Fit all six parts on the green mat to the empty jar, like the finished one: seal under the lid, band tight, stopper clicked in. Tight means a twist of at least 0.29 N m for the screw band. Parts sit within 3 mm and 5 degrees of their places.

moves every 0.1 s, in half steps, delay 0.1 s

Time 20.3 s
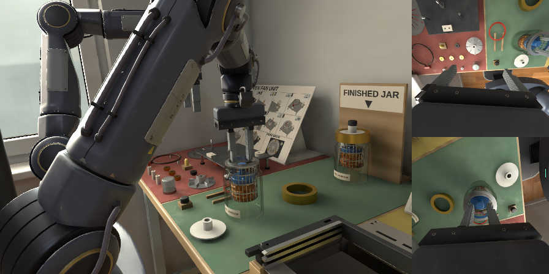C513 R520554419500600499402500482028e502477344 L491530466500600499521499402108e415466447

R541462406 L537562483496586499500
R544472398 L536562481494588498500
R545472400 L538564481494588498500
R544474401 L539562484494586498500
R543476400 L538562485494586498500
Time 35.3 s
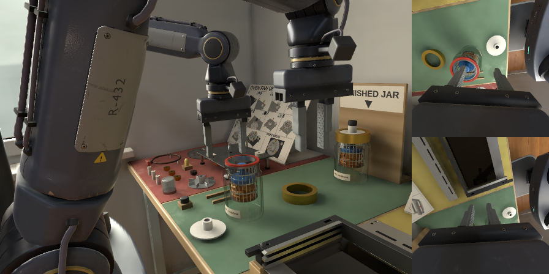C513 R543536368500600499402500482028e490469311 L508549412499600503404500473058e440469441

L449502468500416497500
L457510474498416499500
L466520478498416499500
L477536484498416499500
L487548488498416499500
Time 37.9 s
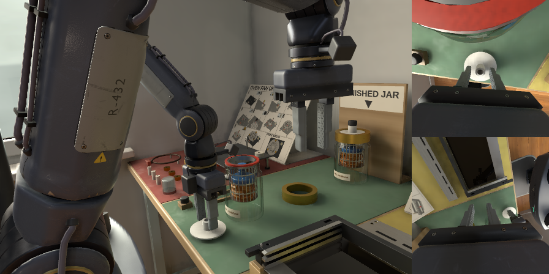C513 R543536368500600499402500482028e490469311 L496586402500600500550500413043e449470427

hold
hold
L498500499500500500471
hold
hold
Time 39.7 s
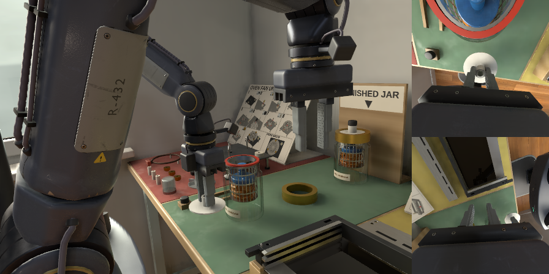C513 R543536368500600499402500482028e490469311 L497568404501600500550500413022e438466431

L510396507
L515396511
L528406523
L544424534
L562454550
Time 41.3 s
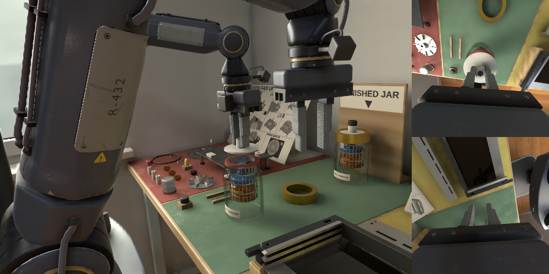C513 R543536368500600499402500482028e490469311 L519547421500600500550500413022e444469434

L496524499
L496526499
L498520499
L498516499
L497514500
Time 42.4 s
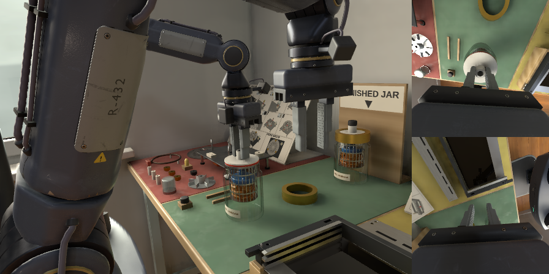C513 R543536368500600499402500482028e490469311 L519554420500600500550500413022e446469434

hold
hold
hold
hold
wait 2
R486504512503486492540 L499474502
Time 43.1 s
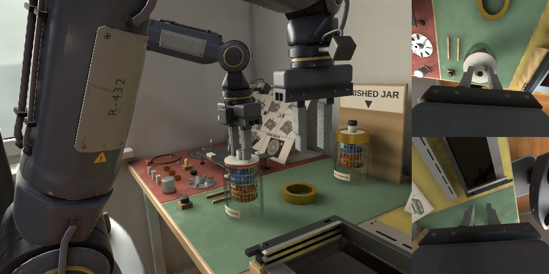C513 R543536368500600499402500482028e490469311 L519554420500600500550500413034e446470434

R474510526506468485540 L500452503498498499500
R457516538510448473540 L514446508498490499500
R449522547511436461540 L532458513500480500540
R444526553508430451540 L549490518499474502540
R443526555505430445540 L556520521500472500540
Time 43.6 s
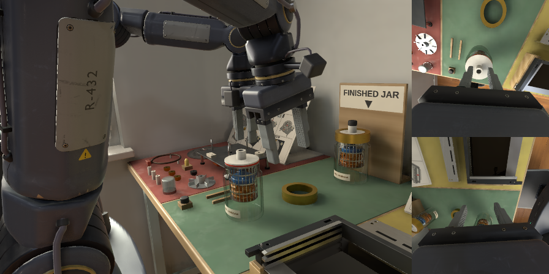C513 R533541378525596512424527441077e479466305 L525544423500600500560499420034e449471433

R442524557503430438533 L557538524500468500540
R441522554498434434500 L552540520500462500540
R440522555490440431500 L552546520500458500540
R441520554486446431500 L554552521501460498538
R440518555480450429500 L558556525501460498500
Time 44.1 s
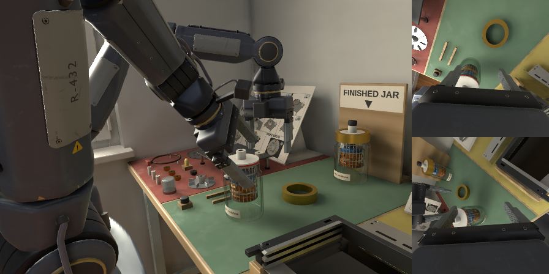C513 R518548392562570534492548413110e475465306 L540556429500600500583500444101e464480431

R439516557477452426500 L562558527501458498500
R443514558471456425500 L559558528500456500500
R448512551468464425500 L552554523498458499500
R457516543470472436500e525538674 L543552519500466497500
R470526535475482452500 L533550512501478498500
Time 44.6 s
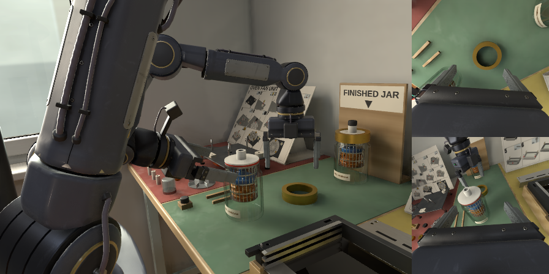C513 R504552406581534547546512412110e488469344 L555571435500600499598500478110e479494430

R489550529486492472500 L520548507501490498500
R501572530494498488500 L510546503
R511572523 L504530501
R518558513 L501512498500500500500
R514536505500500500500
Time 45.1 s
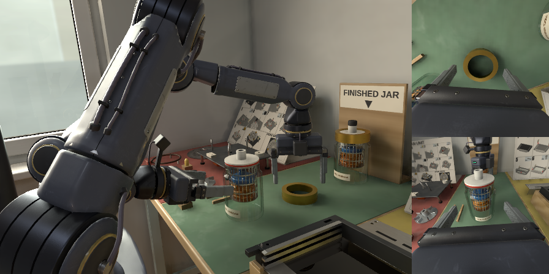C513 R505568412583527548550500413110e490483371 L558581436500600500598500483110e483501430

R504514501
hold
hold
hold
R514504508 L498514496
R530508517 L498530496
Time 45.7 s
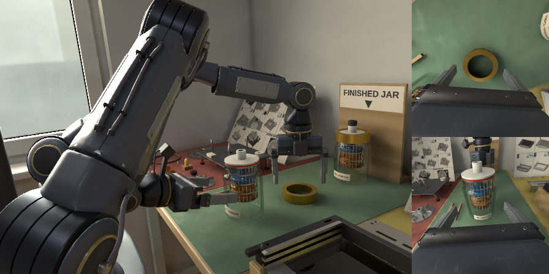C513 R505570413583527548550500414110e491485372 L558581436500600500598500483110e483501430

R541514522 L500538497
R544516524 L500534497
R544516527e531518495 L500528497
R543514526 L498520499501500498470
R532510518
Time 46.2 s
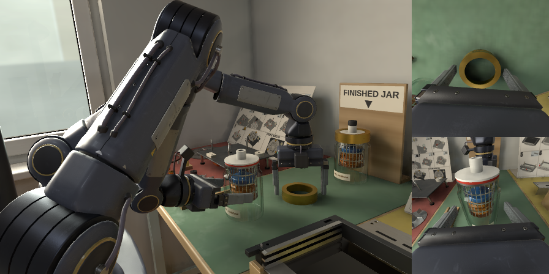C513 R516574419583527548550500413110e497488372 L558589436500600500598500483110e485504430

R519504511 L496502499500500500500
L498498499
R502500501
hold
R498500499500500500476
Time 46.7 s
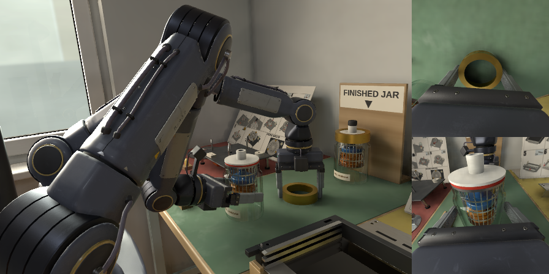C513 R521575422583527548550500414110e499490371 L558590436500600500598500483091e485504430

hold
hold
hold
hold
hold
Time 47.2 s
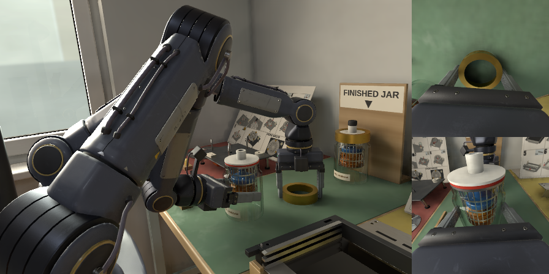C513 R521575422583527548550500413095e499490371 L558590436500600500598500483091e485504430

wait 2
L498474499
L497450498
L489436495500492500500
L480436493500482500500
L469422488500472500500
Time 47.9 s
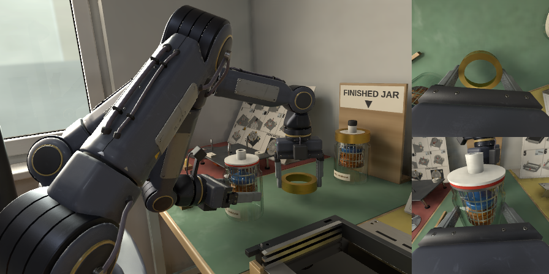C513 R521575422583527548550500413095e499490371 L557579435500600500599500488091e481498429

L462410485500466500500
L460404483500462500500
L460406483500462500500
L459414485500462503500
L458426487500464503500
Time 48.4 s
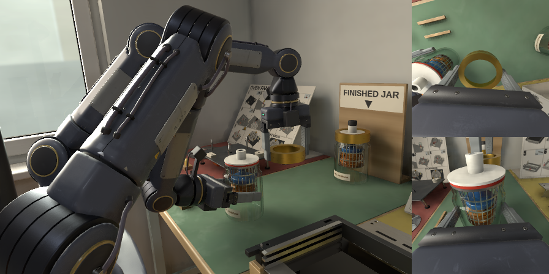C513 R521575422583527548550500413095e499490371 L548558431501600500598499518091e472486426

L453434483500464500500
L446446479500468500500
L431464472500466500500e438456497
L419480469500464500500
L415492468500464500500
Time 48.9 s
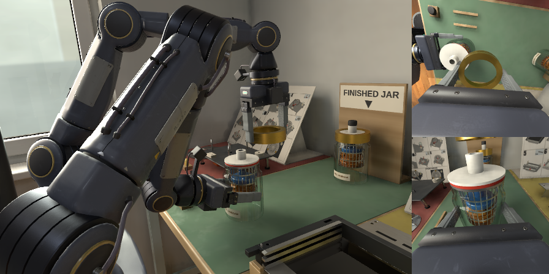C513 R521575422583527548550500413095e499490371 L531544425501600500586499551091e454472423

L424502472499468502500
L444516479499476502500
L463528486502484501500
L483534493502492501500
L494536498
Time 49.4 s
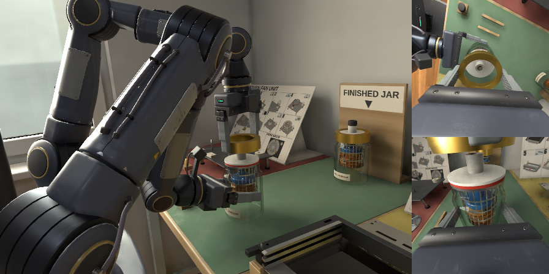C513 R521575422583527548550500413095e499490371 L519549420500600501574499567091e444467422

L497524500
L498510499
L498500499
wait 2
L500500500
L500504500
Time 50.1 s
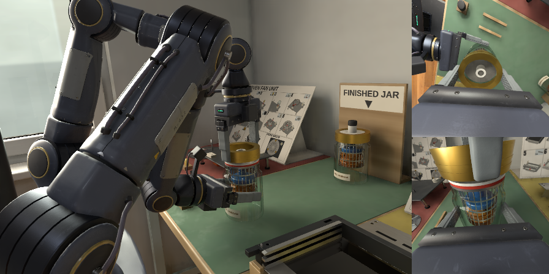C513 R521575422583527548550500413095e499490371 L519553420500600501574500567091e445467422

L501508498
L498510499
L498508499
L498508499
L498508499
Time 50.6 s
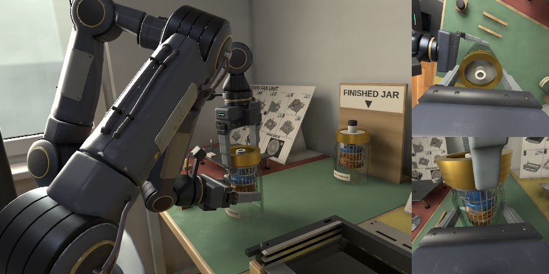C513 R521575422583527548550500413095e499490371 L519556420500600500574500567091e446468422

L498508499
L498506499
hold
hold
hold
L498504499
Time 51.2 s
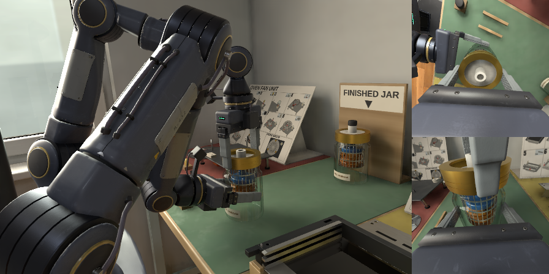C513 R521575422583527548550500413095e499490371 L519557420500600500574500567091e447468422

L498508499500502500500
L498506499500512500500
L498502499500528500500
L498500499500554500500
L498500499500574500500
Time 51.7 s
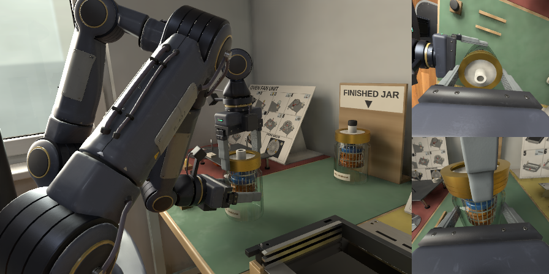C513 R521575422583527548550500413095e499490371 L519558420500600500583500556091e447468422

L498500499500594500500
L498500499500602500500
L497500500500606500500
L497500500500608500500
L497502500500610500500
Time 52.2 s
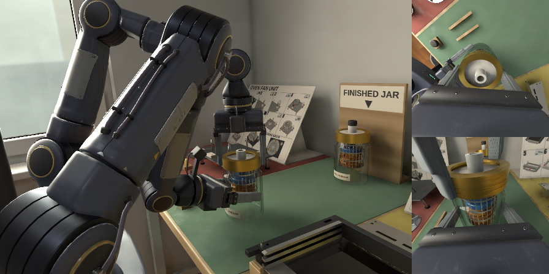C513 R521575422583527548550500413095e499490371 L519558420500600500596500472091e447469429

L498502499500610500500
L498502499500610500500
L498502499500608500500
L498502499500610500500
L498502499500608500500
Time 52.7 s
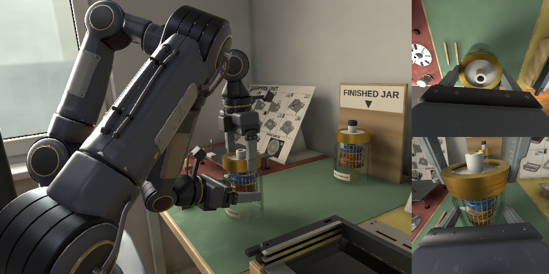C513 R521575422584527548550500413095e499490371 L519559421500600500518500402091e448471437

L498502499500608500500
L498502499500608500500
L498502499500612500500
L500502497500608500500
L500502497500610500500
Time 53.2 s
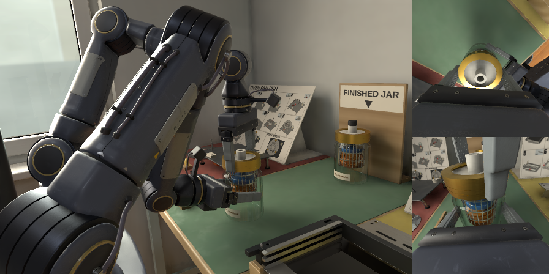C513 R521575422584527548550500413095e499490371 L519559421500600500427500431091e448474443

L498502499500610500500
L500502497500610500500
L500502497500610500500
L500502497500612500500
L500502497500608500500
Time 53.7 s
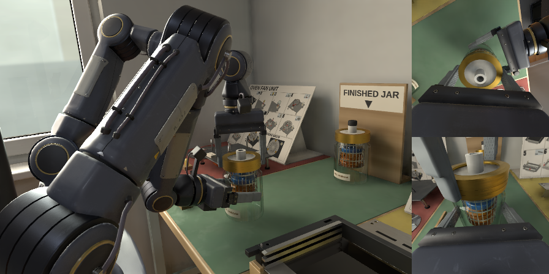C513 R521575422583527548550500413095e499490371 L519559421500600500401500514091e450476448

L498502496500608500500
L498502496500606500500
L498502496500598500500
L497502498500584500514
L497502498500558500512
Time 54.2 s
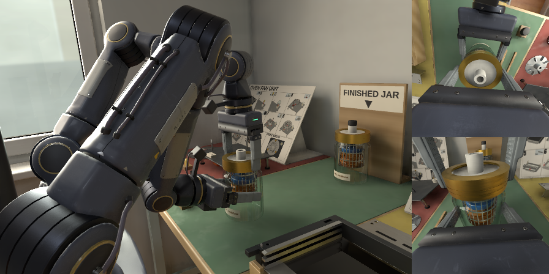C513 R521575422583527548550500413095e499490371 L519559420500600500453500588091e451480454

L497502498500538500500
L497502498500518500500
hold
hold
hold
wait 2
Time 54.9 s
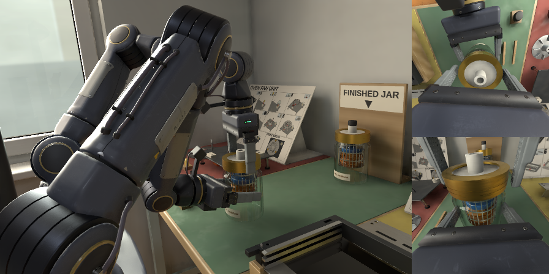C513 R521575422583527548550500413095e499490371 L519559420500600500475500597103e452481456

L498498499500474500500
L498498499500446500500
L498498499500418500500
L498498499500396500500
L500498500500388500500
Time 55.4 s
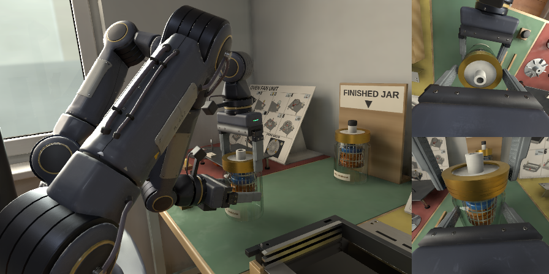C513 R521575422583527548550500413095e499490371 L519559420499600500435500576103e451480454

L498498499500388500500
L498498499500388500500
L498498499500386500500
L498500499500384500500
L498500499500386500500
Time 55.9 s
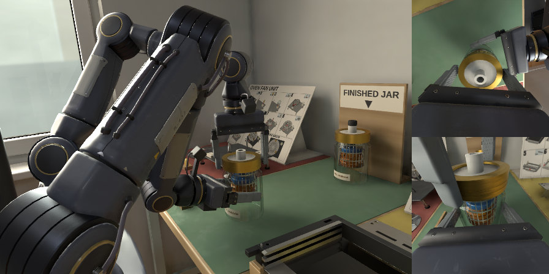C513 R521575422583527548550500413095e499490371 L519559421500600499404500473103e449475446

L498498499500386500500
L498498499500386500500
L498498499500386500500
L498498499500384500500
L498498499500384500500
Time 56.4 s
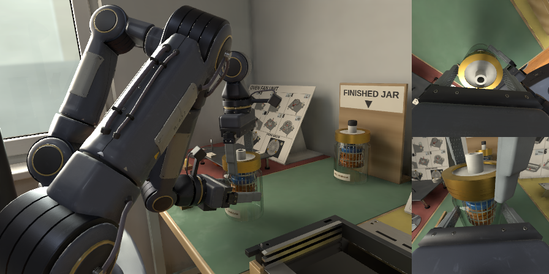C513 R521575422584527548550500413095e499490371 L519559421501600500474500403103e448472439

L498498499500386500500e500494483
L498500499500384500500
L498500499500384500500
L500500497500386500500
L498498499500388500500
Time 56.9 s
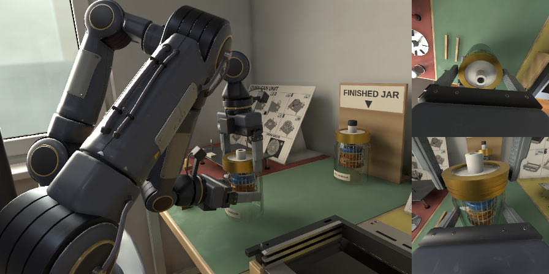C513 R521575422583527548550500413095e499490371 L519559421501600500562500422103e448470435

L498498499500384500500
L498498499498390499500
L500498497498402499500
L500498497500418500477
L500498497500442500500
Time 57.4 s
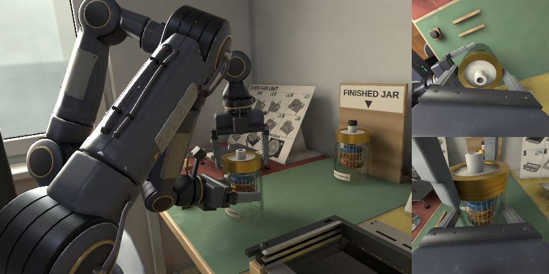C513 R521575422583527548550500413095e499490371 L519559420501600500600500508103e447469428

L500498500500468500500
L497498500500486500500
hold
L500498500
hold
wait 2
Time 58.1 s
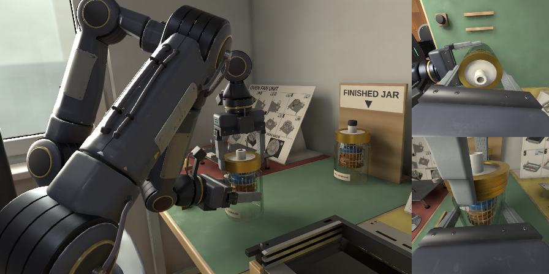C513 R521575422583527548550500413095e499490371 L519559420500600500596500529091e447469425

L500500500501522498500
L500500500501548498500
L500500500501576498500
L499500502501594498500
L499500502501604498500
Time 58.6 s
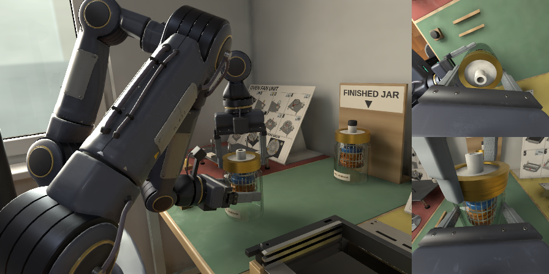C513 R521575422583527548550500413095e499490371 L519559420500600500598500480091e448469429

L499500502501604498500
L500500500501606498500
L500500500500606500500
L500500500500606500500
L500500500500606500500
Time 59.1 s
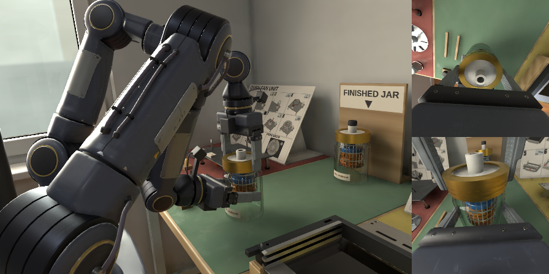C513 R521575422583527548550500413095e499490371 L519559421500600500543500410091e448471435

L500500500498608499500
L500500500498606499500
L501500498500604500500
L500500497500604500500
L501500498498604499500
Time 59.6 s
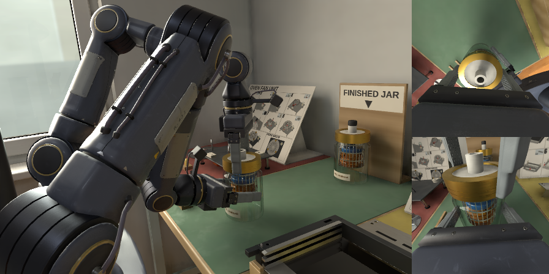C513 R521575422583527548550500413095e499490371 L519560421500600500452500412091e449473441

L501500498498604499500
L500500497500606500500
L500500497500604500500
L500500497500604500500
L500500497500604500500
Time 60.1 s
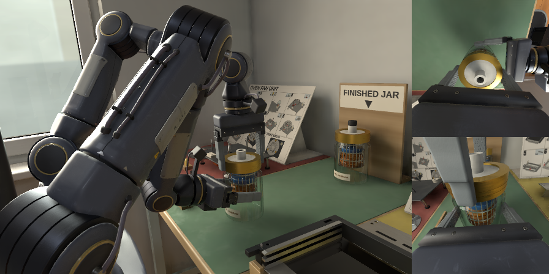C513 R521575422583527548550500413095e499490371 L519560421500600500401500486091e450476447

L500500497500596500500
L498500496500582500500
L498500496500566500500
L498500496500552500500
L498500496500540500500
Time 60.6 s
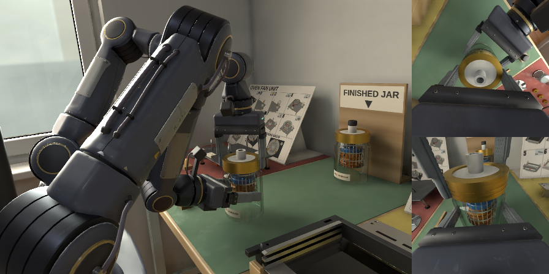C513 R521575422584527548550500413095e499490371 L519560421500600500414500551091e450478451

L500500497500532500500
L500500497500528500500
L500500497500526500500
L500500497500526500500
L500500497500526500500
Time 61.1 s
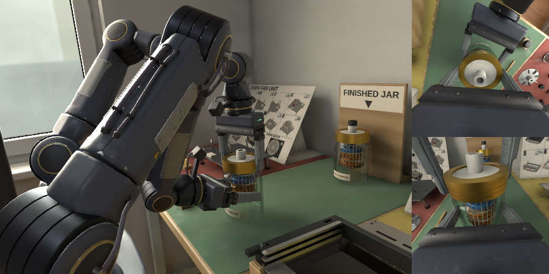C513 R521575422583527548550500413095e499490371 L519560420500600500428500570091e451479453

L500500497500526500500
L500500497500526500500
L500500497500528500500
L500500497500528500500
R498498499500500500500 L498498499500498500500
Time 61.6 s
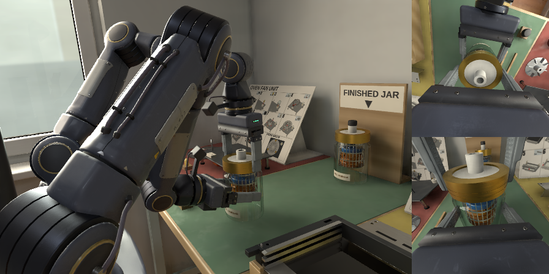C513 R521575422584527547549500413095e499490371 L519560420500600500445500584091e451480454

hold
hold
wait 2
R500498497500502500515 L500498497500496500514
L500498497500496500512
hold
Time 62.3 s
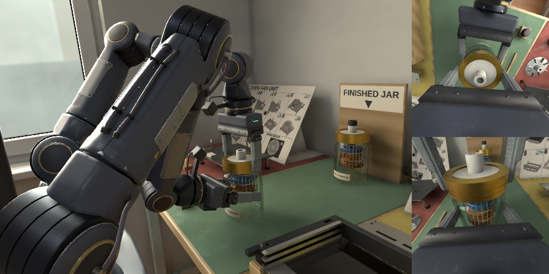C513 R521575422583527548550500414095e499490371 L519560420500600500444500583095e451480454

hold
hold
hold
hold
hold
R479492488 L498474499
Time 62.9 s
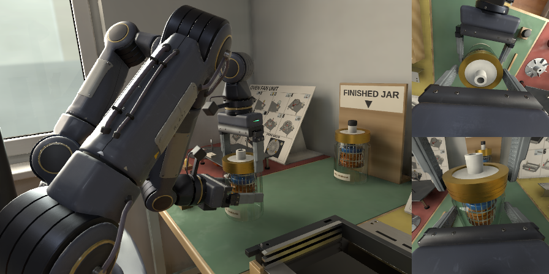C513 R521575422584527548549500413110e499490371 L519560420500600500443500582103e451480454

R458486477 L496448499
R435472463 L486422502
R428462453 L471416509
R443440446 L440440521
R469424443 L411478534500500500460
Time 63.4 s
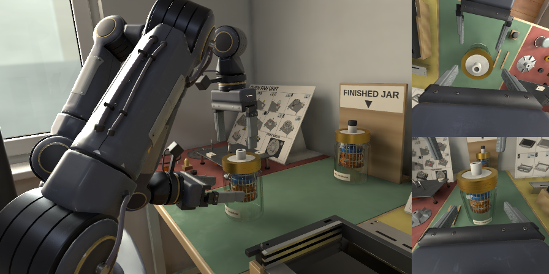C513 R508569413584527548550500413110e493485371 L515544422500600500443500582103e445476453

R493414445e483430384 L399512541500498500460
R508410449e483432357 L401532537502498501460
R516406447 L412556530
R515404445 L422574525
R514406443 L438586521500500500460
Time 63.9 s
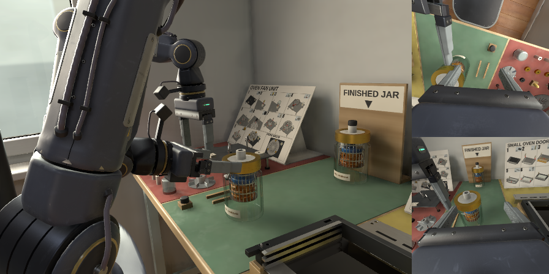C513 R508544398584527548550500413110e483465330 L489554432500600500442500582075e419469453

R515404445 L449592520500500500469
R516404447 L459586515
R516404447 L471574509
R515406449 L484560505
R512412452 L492550501
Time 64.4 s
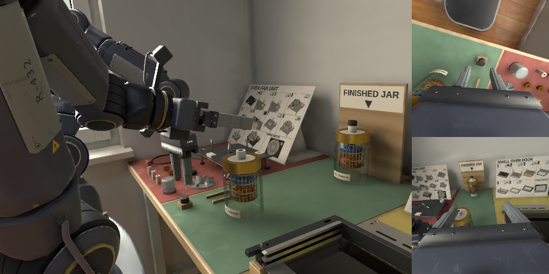C513 R512522386584527548549500413110e463467293 L480574435500600500442500582044e419470454

R510430463 L497530500
R509450474 L500512500
R506472485
R503488492
R500496497
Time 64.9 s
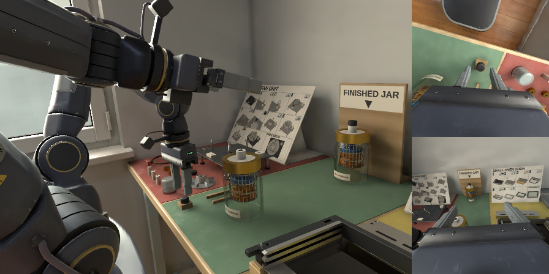C513 R515508379584527548550500413110e448476276 L480579435500600500442500582044e423471457

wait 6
R500500500
hold
hold
hold
L500518503
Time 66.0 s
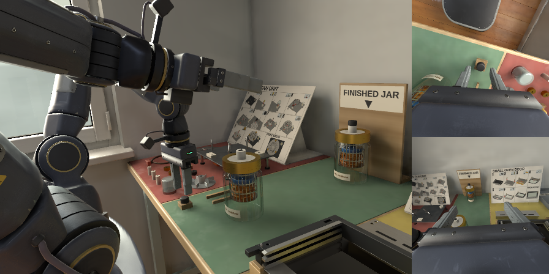C513 R515508379584527547549500413110e448476276 L480579435500600500442500582044e423471457

L502534504
L500538503
L499530502
L497518500
L498506499
